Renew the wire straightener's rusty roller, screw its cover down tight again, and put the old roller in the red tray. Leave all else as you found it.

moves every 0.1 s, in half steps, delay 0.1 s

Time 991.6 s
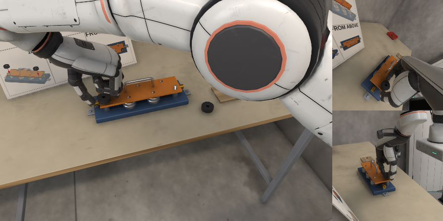C546 R456607367499600500590500544025t521534677i522599678m509562599r486557587l469557580e520527300

R502498501500488500500m500500503r500501505l500500502
R502498500500474500500r500500503l501500502
R503498497500462500500m500500503r500499502
R503496497502452501500m500500503r500500501l501499501
R501494498500446502500l500499501
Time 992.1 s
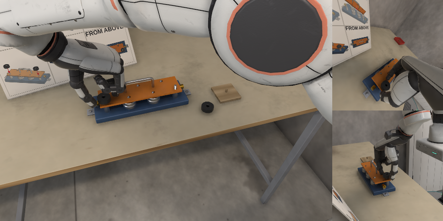C546 R456608368500600499577500563025t521534677i522599678m509562603r486557593l470556584e523521298

R501494498500446500500
R504496499502444501500
R503498497500444502500
R505496497500446502500
R504496499500444502500
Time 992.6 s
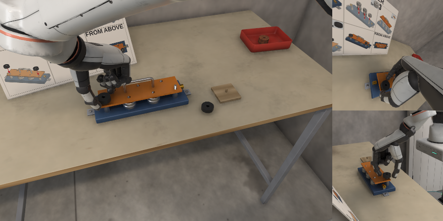C546 R456607367500600499540500592025t521534677i522599678m509562605r486557593l469555584e534505292

R504496499500444502500
R504494499500444502500
R504496499500444502500
R501496498501446504500
R502496500501446504500
